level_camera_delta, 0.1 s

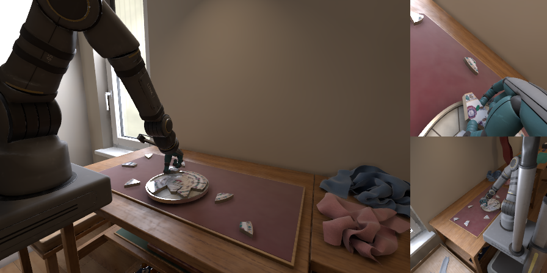R -113 274 641, -14 99 6, 52 3 85, 15, tips 14 20 91, 14 58 92, 5 38 53. Base. Camera 1096, 0 22 98, 100 -1 0

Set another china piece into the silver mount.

R500501499500500500485t500506498i501493498m500500500
